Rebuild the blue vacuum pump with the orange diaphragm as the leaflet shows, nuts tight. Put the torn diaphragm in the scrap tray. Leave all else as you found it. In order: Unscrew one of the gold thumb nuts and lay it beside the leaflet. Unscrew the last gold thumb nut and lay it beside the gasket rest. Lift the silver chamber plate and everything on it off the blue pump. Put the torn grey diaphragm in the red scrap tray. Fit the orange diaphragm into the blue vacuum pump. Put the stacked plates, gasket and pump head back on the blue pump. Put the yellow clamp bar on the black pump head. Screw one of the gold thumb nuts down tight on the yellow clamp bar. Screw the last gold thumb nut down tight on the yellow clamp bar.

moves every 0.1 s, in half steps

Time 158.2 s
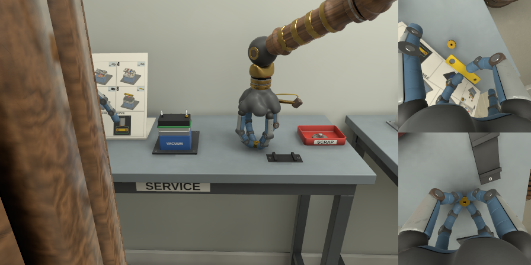C526 R542612466500600500407500462021t500480678i520500678m500520677r480499678e592491389 L403589466500600500505500400016t500518662i621500675m500482662r379500675e318490412

L552432492497502500500e535468522
L565444496497502500500e553478531
L580460497496502501500e565488536
L585474498496502501500e575498538
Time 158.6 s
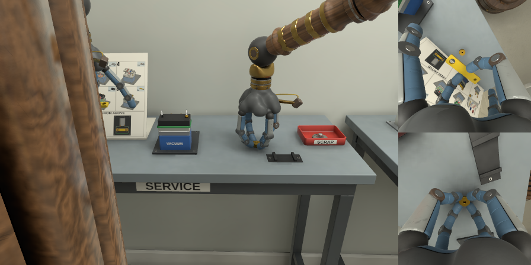C526 R542612466500600500407500462021t500480678i520500678m500520677r480499678e592491389 L416579465499600498503498400016t500518662i621500675m500482662r379500675e327484418

Ri474498484m499476486r526499484 L589486499496504501500e582504537
L592496500496504501500e591512535
L594498501497502500500e590514531
L592498502497502500500e590514525
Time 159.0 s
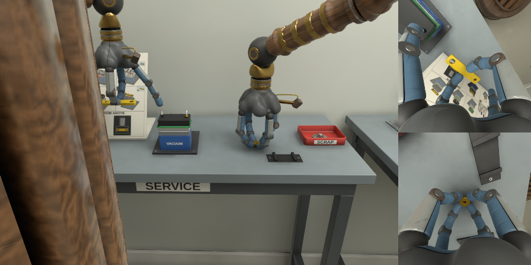C526 R542612466500600500407500462021t500480678i520500678m499520677r480499678e592491389 L437578466498600495501495400016t500518662i621500675m500482662r379500675e346485425

L592498502497504500500e596514523
L592498500497504500500e594512517
L592500500497502500500e596518513
L591498501497502500500e600516509
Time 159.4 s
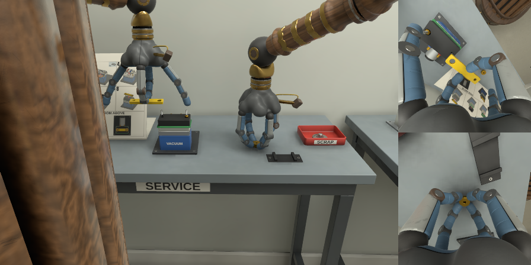C526 R542613466500600500407500462021t500480678i520500678m499520677r480499678e592491389 L460578467497600491499491400016t500518662i621500675m500482662r379500675e366487429

L585498500e593516504
L575498501499502498500e588510501
L557506498499504498500
L538508499
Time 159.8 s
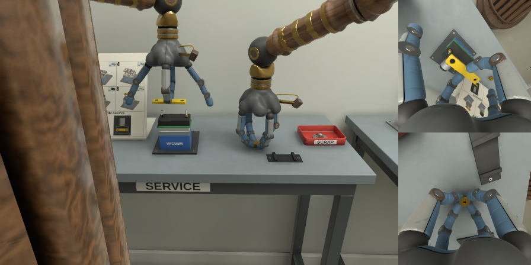C526 R542612466500600500407500462021t500480678i520500678m499520677r480499678e592491389 L475578467497599489497489401016t500518662i621500675m500482662r379500675e384489429

L519514497
L504514499
L499508498
hold
